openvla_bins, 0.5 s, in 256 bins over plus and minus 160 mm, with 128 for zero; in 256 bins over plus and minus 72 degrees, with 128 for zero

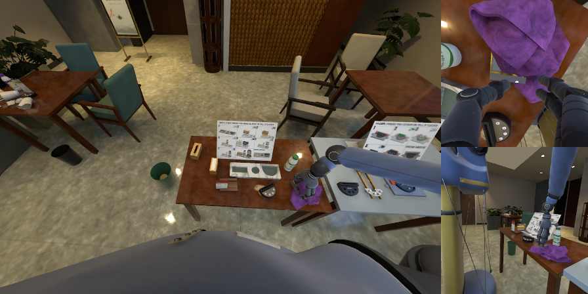R 505 256 946, 0 59 81, 28 77 -57, 54, tips 0 -20 177, 15 56 178, -15 56 178. Base. Camera 1742, -1 -60 -80

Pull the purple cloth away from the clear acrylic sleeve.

129 140 147 128 128 128 91 128 128 128 128 128 128 128 128 128 128 128 128
